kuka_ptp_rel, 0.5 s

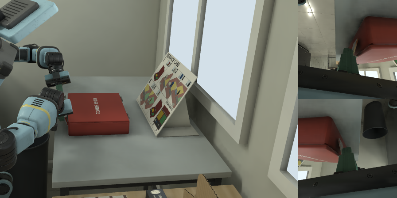R joints 88 68 -55 138 -88 55 150, 396 -140 903, 18 70 -69, -97 2 -22, 0. L joints 99 60 -67 136 89 -54 -26, 402 96 903, 14 -71 -69, 97 -3 23, 0. Torso joints 330. Base. Camera 363 -1547 1533, 25 90 -36, 97 -25 7

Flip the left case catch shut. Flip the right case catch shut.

R: PTP_REL {A1 1.31, A2 -1.63, A3 0.47, A4 -1.68, A5 0.86, A6 1.53, A7 0.03}
R: GRIP(1.9)
L: PTP_REL {A1 1.01, A2 -1.47, A3 0.55, A4 -1.70, A5 1.05, A6 -1.06, A7 -0.19}
L: GRIP(3.6)
